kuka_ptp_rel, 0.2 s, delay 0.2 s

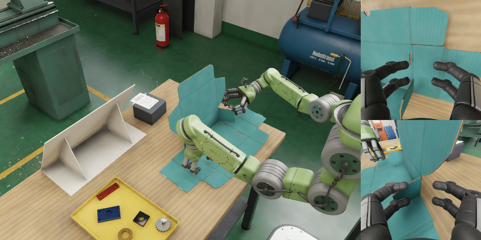R joints 20 3 49 38 100 -102 38, 625 -144 70, 40 84 -37, 89 -45 -6, 44, tips 18 -30 130, 18 30 131, -18 30 131, -18 -30 130. L joints 7 -2 59 52 76 -146 -35, 531 182 40, -1 -29 -96, 5 96 -29, 44, tips 18 30 131, 18 -30 131, -18 -30 131, -18 30 131. Torso joints 675. Base. Camera 74 871 1018, 47 -57 -67, -77 -63 0

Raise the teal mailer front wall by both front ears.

R: PTP_REL {A1 0.59, A2 -4.37, A3 5.20, A4 5.94, A5 -2.98, A6 -10.56, A7 -5.63}
R: GRIP(43.3)
L: PTP_REL {A1 1.15, A2 -4.13, A3 3.75, A4 1.01, A5 1.90, A6 -2.23, A7 0.95}
L: GRIP(44.1)
